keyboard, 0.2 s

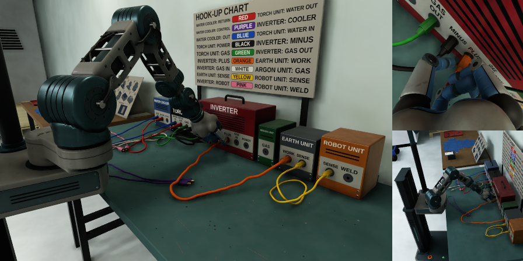R 83 333 975, 52 74 42, 63 0 -77, 23, tips 0 -20 157, -12 0 130, 0 22 158, 23 0 97. Base. Camera 391, -1 28 96, 100 2 0

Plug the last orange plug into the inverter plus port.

> x13 thumb 0 3 1 middle 0 -8 -2
